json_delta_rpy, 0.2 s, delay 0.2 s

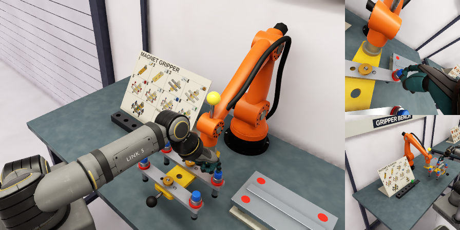R 456 -230 204, -8 4 -100, 92 -37 -9, 0, tips 27 66 79, 24 92 102, 5 34 54. Base. Camera 105 -602 782, 45 67 -60, 83 -55 1

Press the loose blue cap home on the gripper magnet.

{"arm": {"position": {"x": 0.0, "y": -0.5, "z": 10.2}}}
